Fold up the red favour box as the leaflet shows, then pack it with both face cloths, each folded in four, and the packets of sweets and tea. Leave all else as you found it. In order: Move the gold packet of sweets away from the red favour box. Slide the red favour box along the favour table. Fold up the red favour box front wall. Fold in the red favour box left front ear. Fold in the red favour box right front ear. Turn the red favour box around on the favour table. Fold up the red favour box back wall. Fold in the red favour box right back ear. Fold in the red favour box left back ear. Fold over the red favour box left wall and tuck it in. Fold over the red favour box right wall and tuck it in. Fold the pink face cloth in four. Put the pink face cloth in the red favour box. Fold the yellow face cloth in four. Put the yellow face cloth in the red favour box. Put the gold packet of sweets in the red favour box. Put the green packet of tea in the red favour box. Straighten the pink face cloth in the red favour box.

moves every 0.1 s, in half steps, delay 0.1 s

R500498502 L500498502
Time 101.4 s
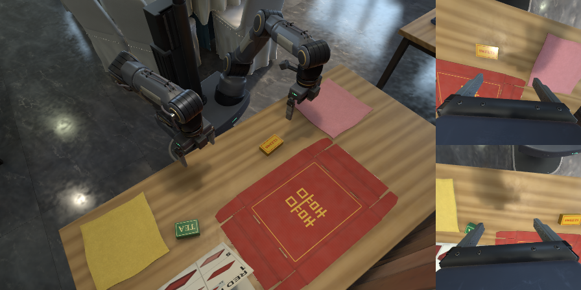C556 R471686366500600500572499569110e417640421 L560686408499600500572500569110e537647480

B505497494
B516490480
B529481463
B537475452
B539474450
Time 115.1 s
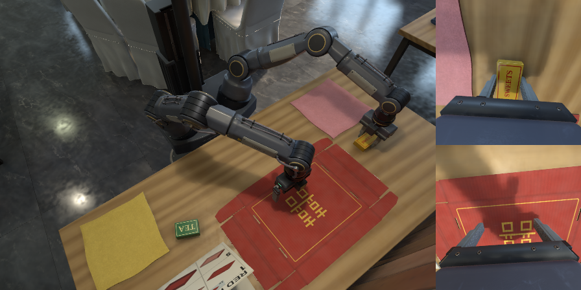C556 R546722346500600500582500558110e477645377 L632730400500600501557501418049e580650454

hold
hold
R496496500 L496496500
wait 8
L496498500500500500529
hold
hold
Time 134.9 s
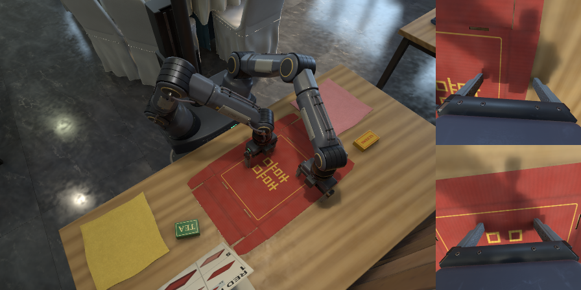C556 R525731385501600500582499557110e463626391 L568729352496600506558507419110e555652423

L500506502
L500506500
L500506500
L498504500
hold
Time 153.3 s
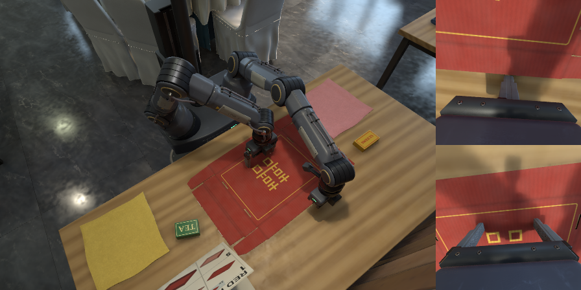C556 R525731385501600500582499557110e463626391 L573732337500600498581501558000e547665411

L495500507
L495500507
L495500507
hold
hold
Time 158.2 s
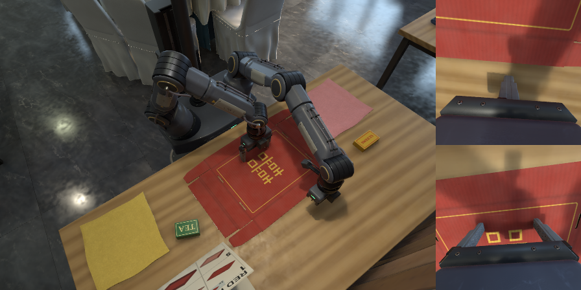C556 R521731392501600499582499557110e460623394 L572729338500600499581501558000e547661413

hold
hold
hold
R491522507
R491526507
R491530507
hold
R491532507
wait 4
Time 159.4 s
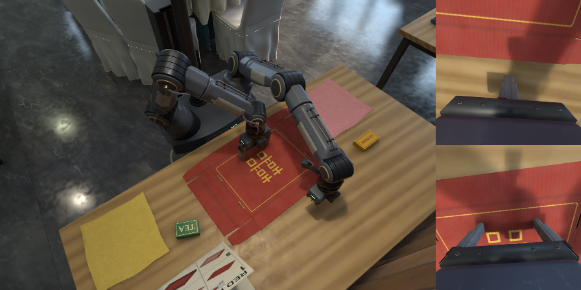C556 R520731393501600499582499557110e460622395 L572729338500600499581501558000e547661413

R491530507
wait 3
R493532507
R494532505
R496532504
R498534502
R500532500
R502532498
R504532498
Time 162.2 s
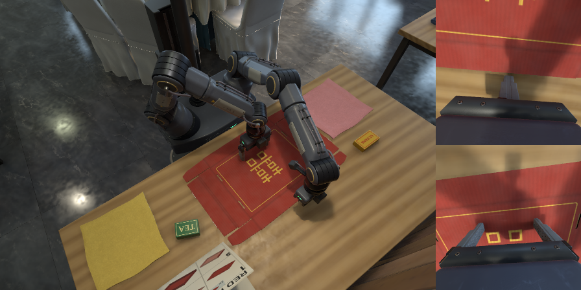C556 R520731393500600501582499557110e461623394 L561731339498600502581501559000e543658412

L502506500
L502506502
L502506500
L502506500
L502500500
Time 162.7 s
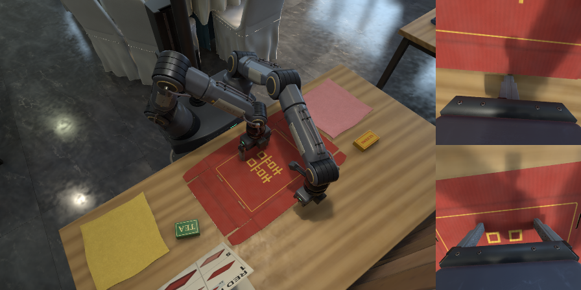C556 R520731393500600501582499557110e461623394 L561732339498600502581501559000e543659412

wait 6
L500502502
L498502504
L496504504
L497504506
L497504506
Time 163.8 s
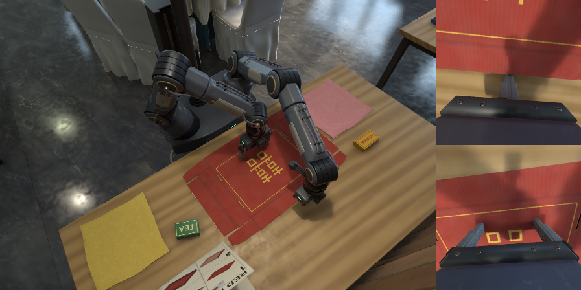C556 R520731393500600501582499557110e461623394 L561732340498600501581501559000e543658413

L495504509
L495504509
L495504509
L495502509
L493502511
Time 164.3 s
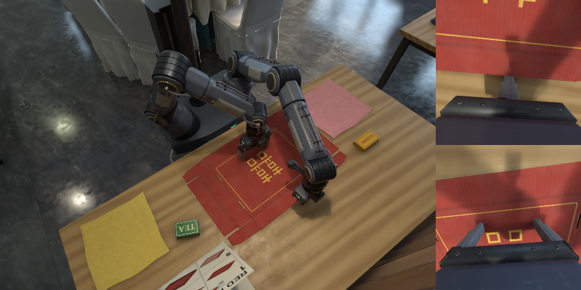C556 R520731393500600501582499557110e461623394 L561732340499600501581501559000e543656414

L493504513
L491504513
L491506513
hold
hold
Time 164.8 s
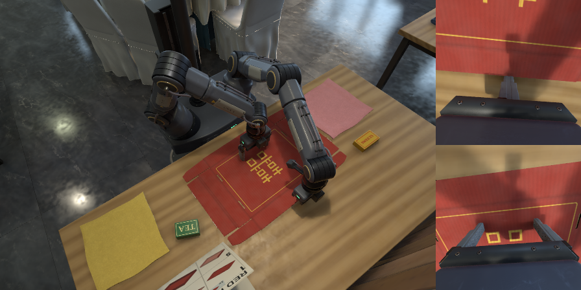C556 R520731393500600501582499557110e460623394 L561732340499600499581501559000e543655415

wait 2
L491504513
L491502513
R504530498 L491498513506502503500
L491494513509502505500
L491494513
L491494513509500505500
L489494513511500507500
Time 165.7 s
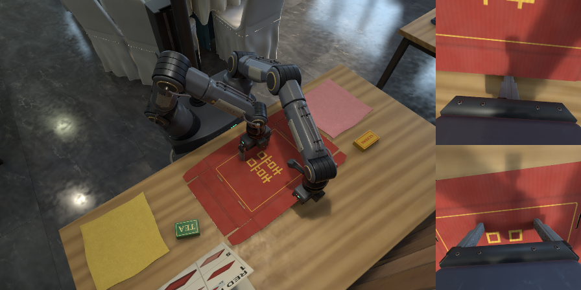C556 R520731393500600501582499557110e460623394 L561731341499600501581501559000e543655414

L489496513511500509500
L500494504509500505500
L502494504507500505500
L498494502506500503500
L500496502504500504500
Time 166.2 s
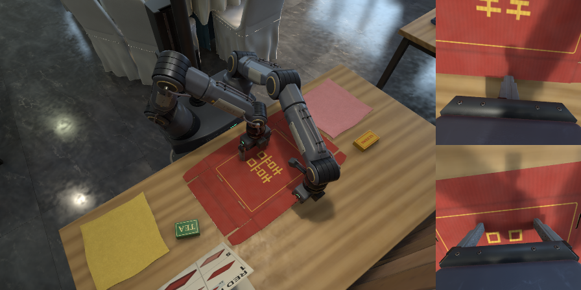C556 R520731393500600501582499557110e460623394 L559729343493599508581500559000e543659412

hold
hold
L500500500
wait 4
L502502500
hold
hold
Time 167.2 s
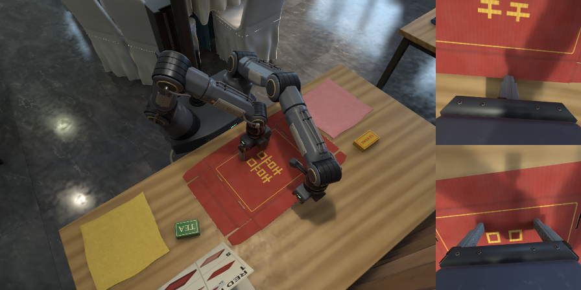C556 R520731393500600501582499557110e461623394 L559729342493599510581500559000e543661411

L502500500
hold
L502496502
L509480509
L518458518
L523436530
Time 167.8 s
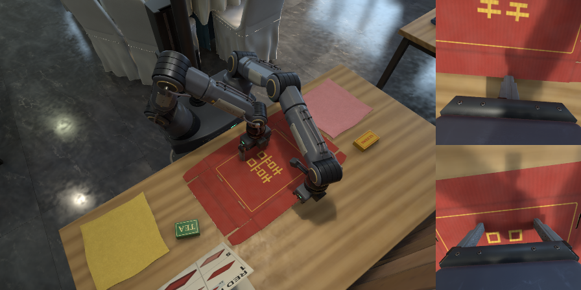C556 R520731393500600501582499557110e461623394 L559728343492599510581500559000e543660412

L524426538
L527438558498500498500
L529458576
L526474588498500498500
L522482592496500496500
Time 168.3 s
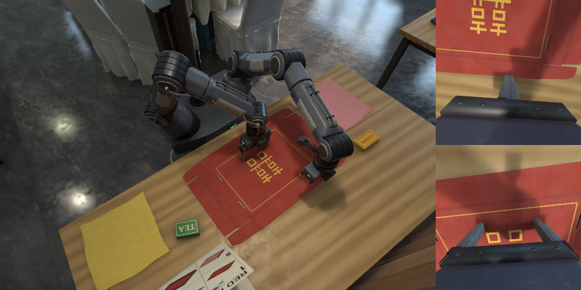C556 R520731393500600501582499557110e461623394 L566713355493599508581500559000e547644424

L522482590496502496500
L526478590496502498500
L526476586498500498500
L526478590498500496500
L526478592496502496500
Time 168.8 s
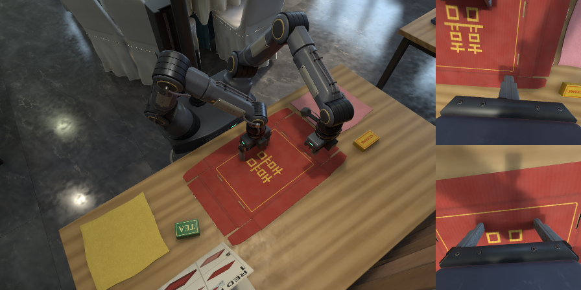C556 R520731393500600501582499557110e461623394 L572708378496600505581501558000e549628445

L526478592
L524478590496500498500
L520482585498500498500
L516484571498500498500
L513488553500500498500
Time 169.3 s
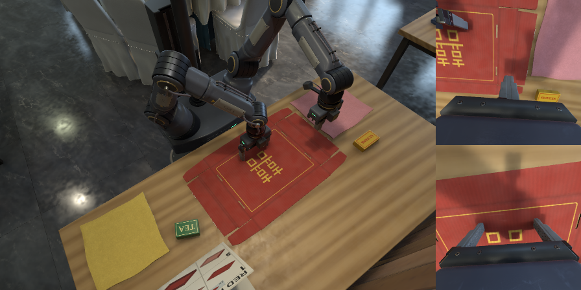C556 R520731393500600501582499557110e461623394 L578702401499600500582501557000e548619467

L509494529
L503498512500500500500
hold
hold
hold
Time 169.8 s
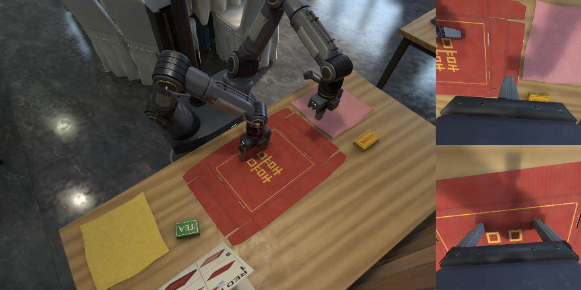C556 R520731393500600501582499557110e461623394 L579700408499600500582501557000e546617474

R504532498
L502502498
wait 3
R502526498 L500500498
R502518498
R502510500
R500508500
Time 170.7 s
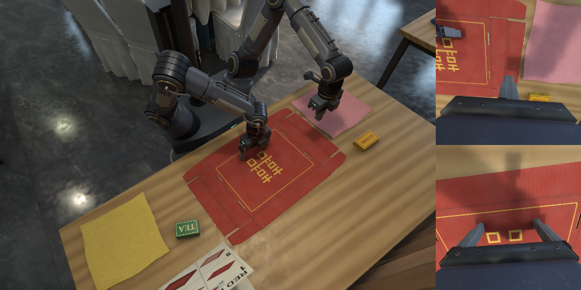C556 R520731393500600501582499557110e460623394 L580701408499600500582501557000e546618474

R500506500
R498506500
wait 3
R498506498 B499500500
R500506496 B498500500
R501506494 B496500500
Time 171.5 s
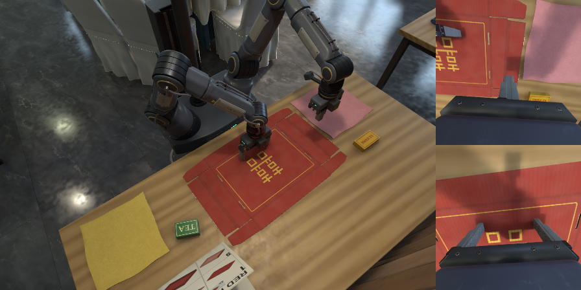C556 R521731393500600500582499557110e460623394 L580701408499600500582501557000e546617474

R503506492 B495500500
R503506490 B494500500
R505506490 B494500500
R507506487 B492500500
R509506485 B491500500
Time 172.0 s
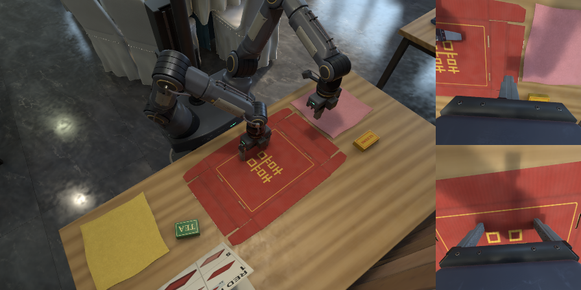C556 R521731393500600500582499557110e460624396 L578701410499600500582501557000e545617476

R509506483 B490500500
R510506481 B489500500
R510506479 B488500500
R512506479 B487500500
R512506477 B486500500
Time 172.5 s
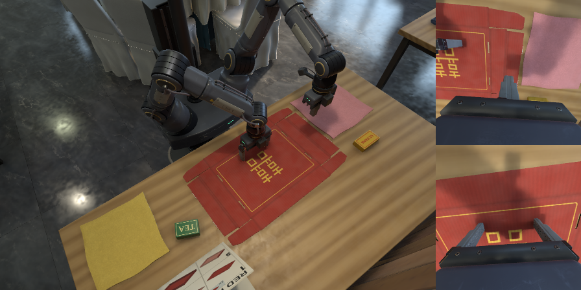C556 R521731393500600500582499557110e458625398 L575701414499600500582501557000e542617480

R514506477 B486500501
R514506477 B485500501
R516506474 B485500500
R518506474 B484500500
R518506472 B483500500
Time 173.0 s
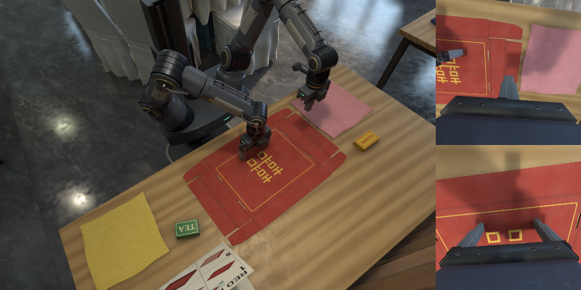C556 R521731393500600500582499557110e457628402 L571701420499600500582501557000e538617487

R518506472 B482500500
R518506472 B483500500
R518506472 B482500501
R517506470 B482500501
R519506470 B481500500
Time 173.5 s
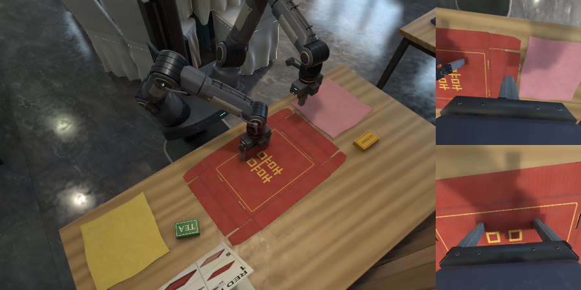C556 R521731393500600500582499557110e455631406 L567701428499600500582501557000e533617494

R520506472 B482500500
R520506472 B482500500
R518506472 B482500500
R520506472 B482500500
R518506472 B482500500
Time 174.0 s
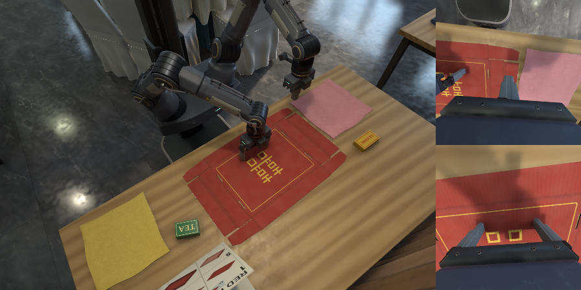C556 R521731393500600500582499557110e454636411 L561701436499600500582501557000e528617502

R518506474 B483500500
R518506474 B483500501
R516506474 B484500501
R516506476 B484500500
R516506478 B485500500
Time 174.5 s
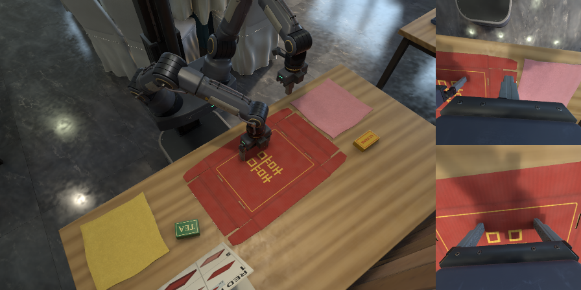C556 R521731393501600500582499557110e453641416 L556701443499600500582501558000e523617509

R516506478 B485500500
R514506481 B486500500
R514506481 B486500500
R513506483 B488500500
R511506485 B488500500
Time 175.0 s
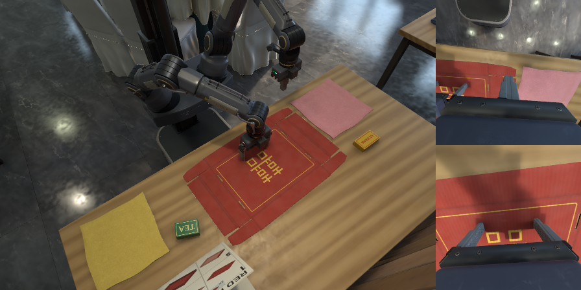C556 R521731393501600500582499557110e452646420 L552701449499600500582501558000e518617516

R511506485 B489500500
R509506487 B490500501
R507506489 B492500501
R507506491 B493500500
R505506493 B494500500
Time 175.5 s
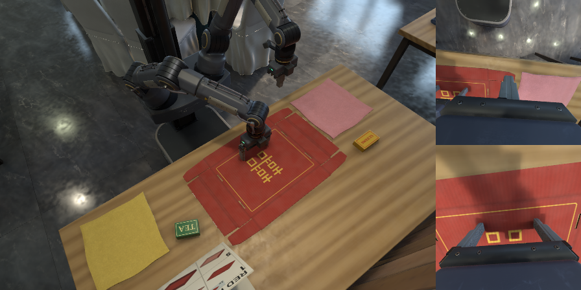C556 R521731393501600500582499557110e452650423 L549701454499600500582501558000e515617520

R505506493 B494500500
R504506496 B495500500
R502506498
B498500500
hold
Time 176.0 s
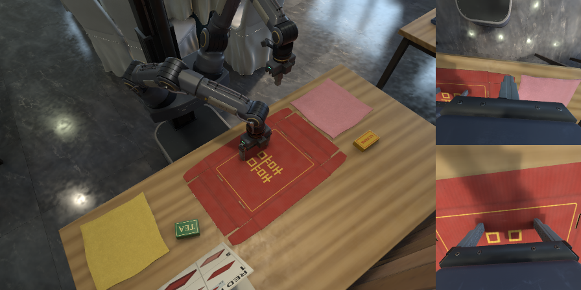C556 R521731393501600500582499557110e452652425 L548701456499600500582501558000e514617522

R498504502
hold
hold
R496506504
R493506509
R485506515
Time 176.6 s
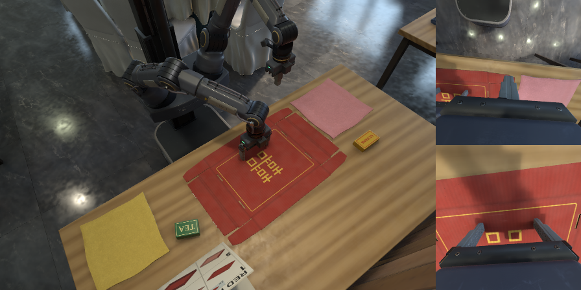C556 R521731393501600500582499557110e452652425 L548701456499600500582501558000e514617523

R478508522
R474508524
R472508525500502502500
R470508527
R470510525
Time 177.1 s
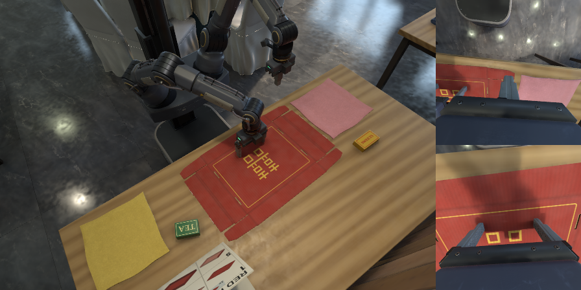C556 R517731398501600500582499557110e448647426 L548701456499600500582501558000e514617523

R470510525
R470508525502502502500
R470510527
R472508527
R470508527
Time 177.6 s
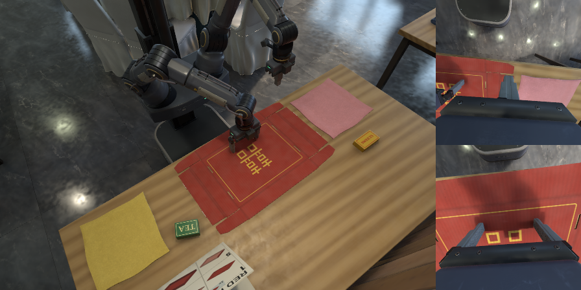C556 R511731403501600500583499556110e443641428 L548701456499600500582501558000e514617522

R470508527500502502500
R470508527
R470508527
R472508525
R476508520500502502500
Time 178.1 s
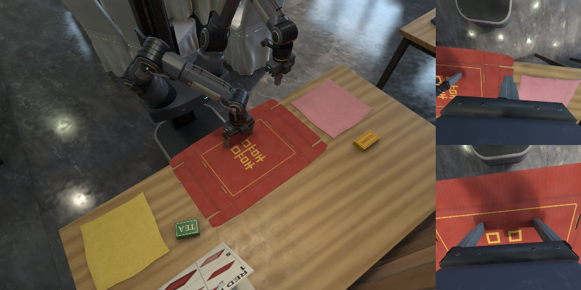C556 R505731409501600500583499556110e439635430 L548701456499600500582501558000e514617522

R481508516
R487508511
hold
hold
hold
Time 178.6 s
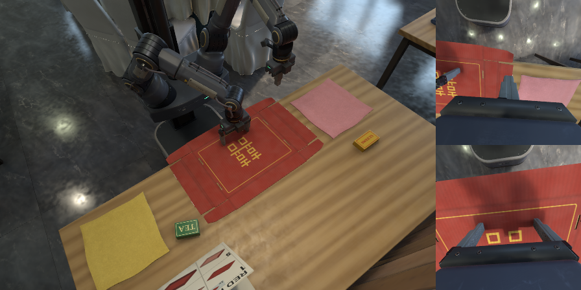C556 R502731412501600500584499555110e437633432 L548701456499600500582501558000e514617522

L480502500496500496500
R494506503 L458508500491500493500
R494502503 L438514498487500491500
R494500503 L427516495483500489500
R496496502 L421518495481500488500
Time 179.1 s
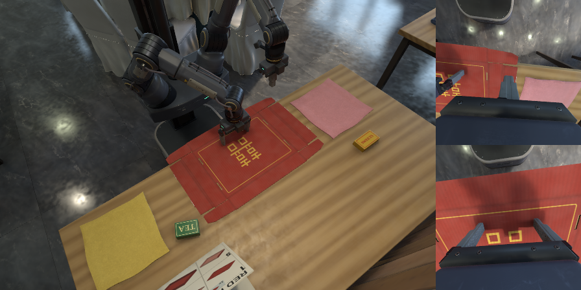C556 R502731412501600500584499555110e436633431 L541703456503600495582500558000e511616527

R496494502 L417520497483500487500
R498492500 L416522500483500487500
R500492498 L419520497483500487500
R503492494 L425520495481500488500
R505494491 L429526488481500488500
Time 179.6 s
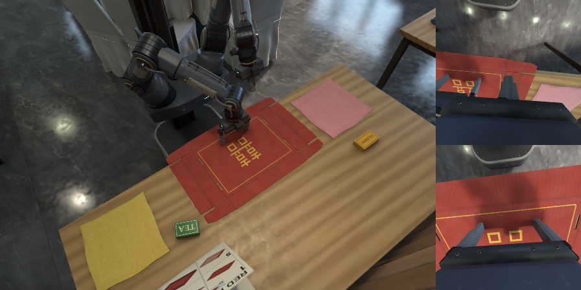C556 R501730412500600500584500555110e436633432 L520708455514597479582500558000e507614536

R509496485 L434536482481500488500
R512496479 L444546475483500487500
R514498473 L447552473483500487500
R513498469500498500500 L447556473481500486500
R513500469 L449554474479500486500
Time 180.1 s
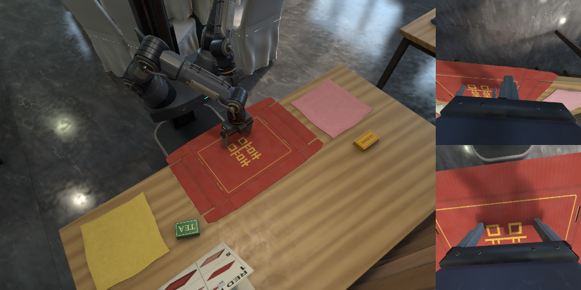C556 R504729407500600500584500555110e438635430 L505718450525590464582500557000e504613528

R513500471 L451554472479502488500
R515500470 L451552470481502488500
R517500468 L451552468481500488500
R517500468 L449552466479500488500
R515498470 L453550470479500488500
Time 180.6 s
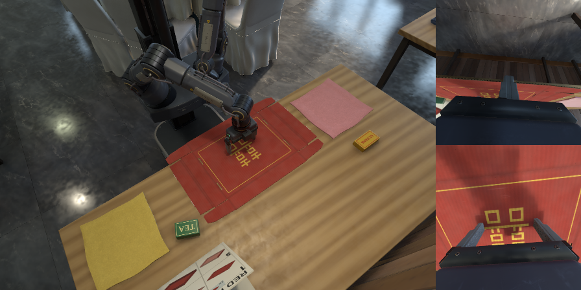C556 R508729399500600500583500556110e442640427 L492733442535579450583499556000e489616502

R516498472500498498500 L467538473485502491500
R514498477 L488522475492500497500
R511502483 L504510478
R509504487 L512504479
R505504491 L516504478
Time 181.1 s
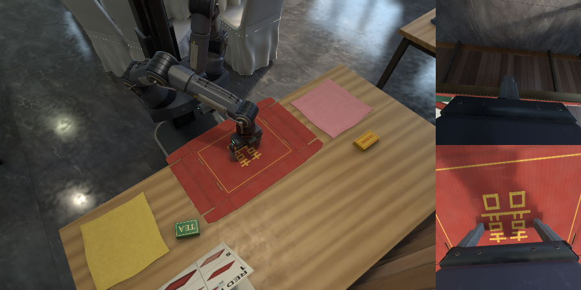C556 R512729392501600501583499556110e445646424 L486741435539571442583501556000e479624484

R504504496 L516504478
R500504500 L510504481
R500504500 L507502487
L505500493
hold
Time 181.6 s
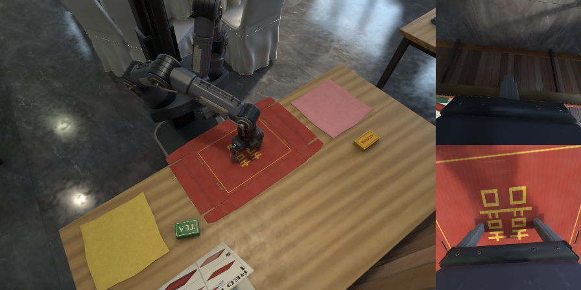C556 R513731391501600500583499556110e446647424 L489743430539571442583501556000e481626482

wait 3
L498498502
R500498504 L496498504
hold
hold
L500498502
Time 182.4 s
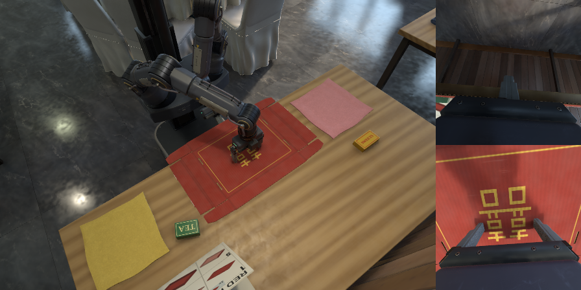C556 R513731391501600500583499556110e446647424 L489742430539571442583501556000e481626482

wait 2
R498504502
R498508502
R498514500
R498520500
R498526500
R498532500
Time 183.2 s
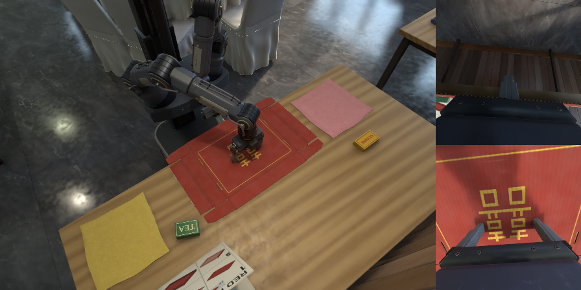C556 R513731391501600500583499556110e446648424 L489742430539571442583501556000e482626482

R498536500
R498538500
hold
R498540500
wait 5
L500490500
L500482502
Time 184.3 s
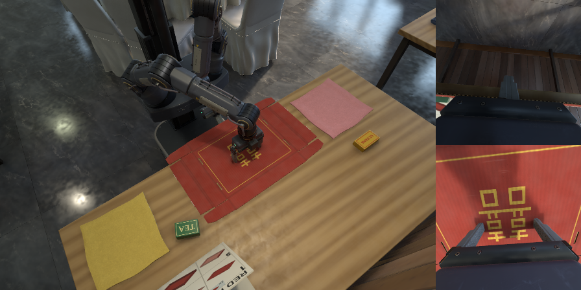C556 R513731391501600500583499556110e447648424 L489742430539571441583501556000e482626482

L500480504e496484524
L500482502
L500484500
L500484500
L500482500
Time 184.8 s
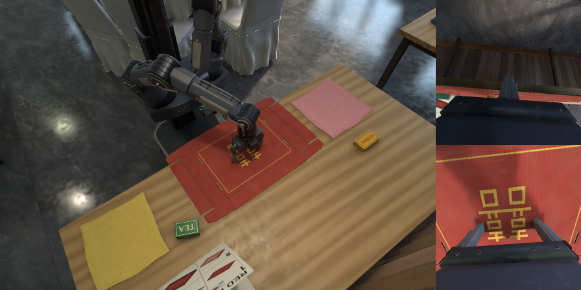C556 R513731391501600500583499556110e447648424 L489738431539571441583501556000e481623487

L500480500
L500482498
L502482498
L502486498
hold
